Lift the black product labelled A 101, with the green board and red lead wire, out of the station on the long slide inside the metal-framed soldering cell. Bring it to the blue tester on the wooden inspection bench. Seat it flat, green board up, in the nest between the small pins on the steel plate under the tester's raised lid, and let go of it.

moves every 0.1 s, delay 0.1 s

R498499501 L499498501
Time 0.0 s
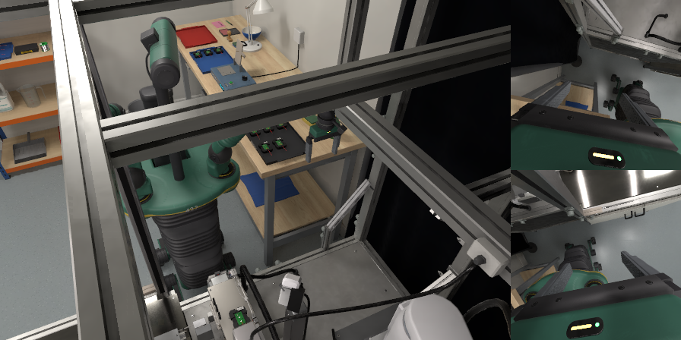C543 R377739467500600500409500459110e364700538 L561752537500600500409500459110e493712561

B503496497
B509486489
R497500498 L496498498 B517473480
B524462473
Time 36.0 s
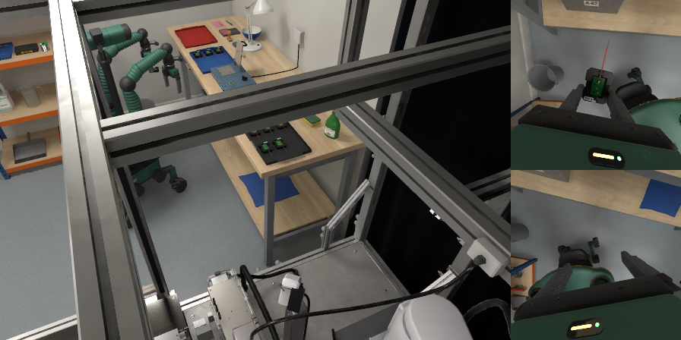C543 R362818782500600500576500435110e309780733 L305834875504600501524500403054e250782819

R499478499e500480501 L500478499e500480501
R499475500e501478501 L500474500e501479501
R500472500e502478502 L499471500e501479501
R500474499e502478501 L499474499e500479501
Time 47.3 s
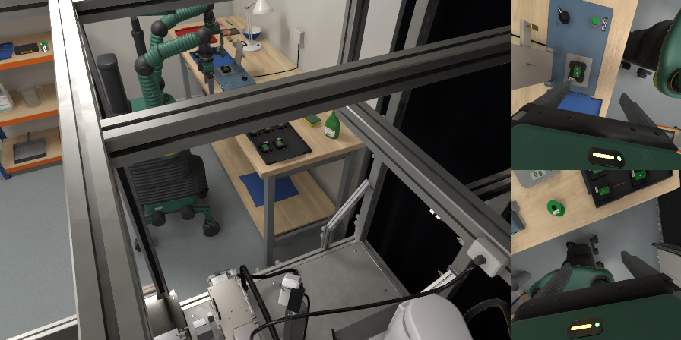C543 R438749663500600500528500404110e367711651 L429765801502600496408500461110e362714764

hold
hold
R499499499 L498499498
hold
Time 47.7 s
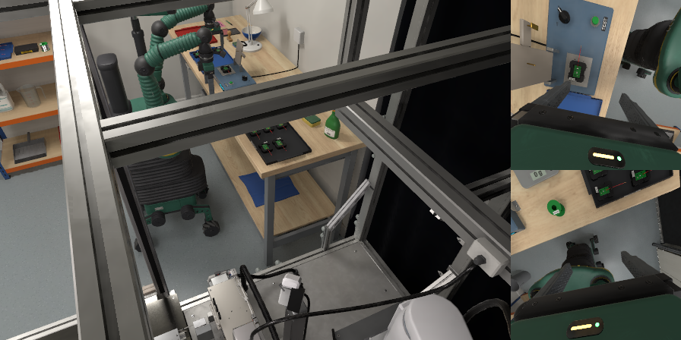C543 R438749663500600500528500404110e367711651 L429765800502600496408500461110e362714763

hold
L499498499
hold
hold
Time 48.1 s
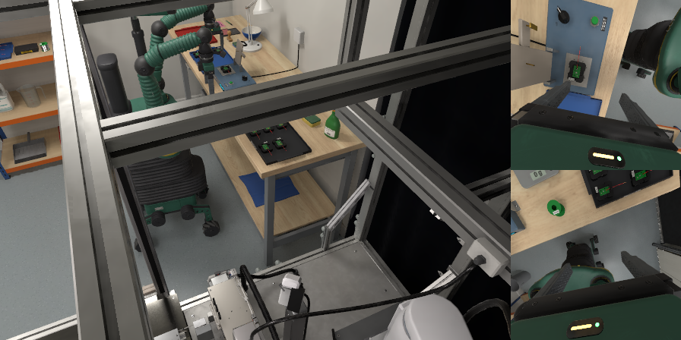C543 R438749663500600500528500404110e367711651 L428765800502600496408500461110e362714763

hold
hold
hold
hold
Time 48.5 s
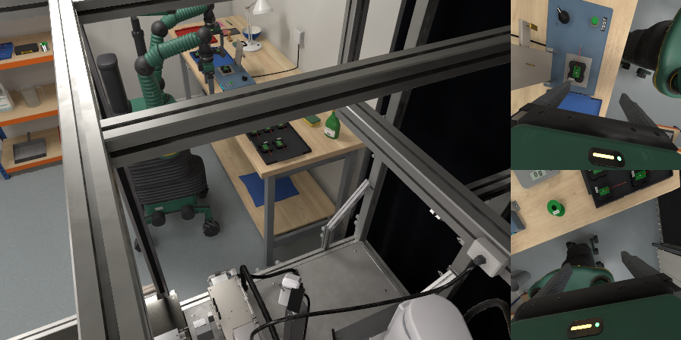C543 R438749663500600500528500404110e367711651 L428765800502600496408500461110e362714763

hold
hold
hold
hold
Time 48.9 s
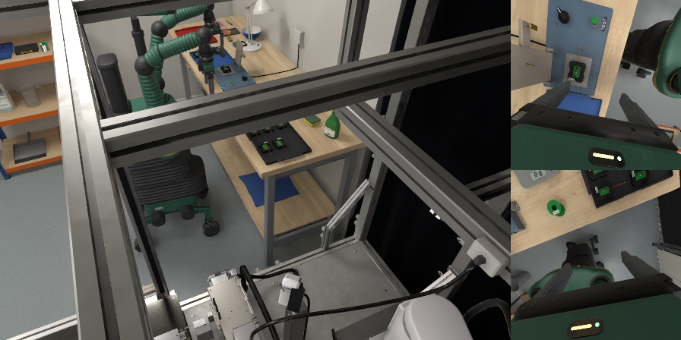C543 R438749663500600500528500404110e367711651 L428765800502600496408500461110e362714763

done
